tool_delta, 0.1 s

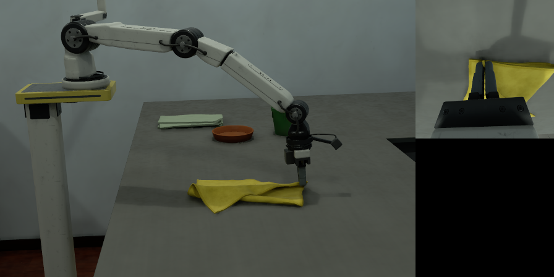R 238 545 1512, 7 100 -2, 4 -3 -100, 2. Camera 571, -1 27 96, 100 3 0

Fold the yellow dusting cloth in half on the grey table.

R502495500499501500498
